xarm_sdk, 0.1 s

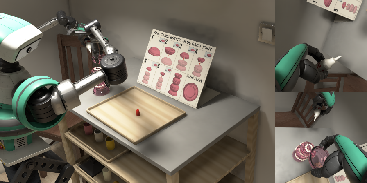R 523 101 1066, -1 -1 -100, 71 70 -1, 68, tips 15 5 125, 24 88 125, 6 88 125, -10 42 56, -22 42 51. L 623 327 1048, 21 28 -94, -87 49 -5, 26, tips 15 -24 124, 23 -65 125, 7 -64 125, -10 -43 56, -22 -42 51. Base. Camera -416 -1325 1821, 55 67 -50, 74 -67 -9
right.set_servo_cartesian([523.2, 101.4, 1065.6, -179.4, 0.0, 134.6])
right.set_gripper_position(600)
right.move_thumb(15.5, 5.1, 124.7)
right.move_index(23.9, 87.6, 125.4)
right.move_middle(6.1, 88.0, 125.4)
right.move_ring(-10.0, 42.4, 55.7)
right.move_little(-22.0, 42.1, 50.7)
left.set_servo_cartesian([622.7, 326.7, 1048.3, -177.1, 19.9, -118.3])
left.set_gripper_position(227)
left.move_thumb(14.8, -23.8, 124.4)
left.move_index(23.1, -64.6, 125.3)
left.move_middle(7.2, -64.3, 125.4)
left.move_ring(-9.9, -42.5, 55.9)
left.move_little(-21.8, -42.0, 50.7)
base.move(0.0, 0.0, 0.0)

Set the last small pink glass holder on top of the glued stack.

right.set_servo_cartesian([536.4, 141.5, 1041.4, -180.1, 0.1, 134.6])
right.set_gripper_position(467)
right.move_thumb(16.2, 24.6, 123.6)
right.move_index(22.8, 77.2, 125.3)
right.move_middle(6.2, 78.5, 124.4)
right.move_ring(-10.1, 42.6, 55.6)
right.move_little(-21.4, 41.7, 50.9)
left.set_servo_cartesian([622.4, 326.5, 1049.0, -177.1, 19.9, -118.3])
left.set_gripper_position(94)
left.move_thumb(16.0, -42.8, 119.4)
left.move_index(22.4, -54.5, 122.3)
left.move_middle(6.2, -55.0, 121.9)
left.move_ring(-10.1, -42.7, 55.7)
left.move_little(-21.4, -42.0, 50.6)
base.move(0.1, 0.0, 0.0)
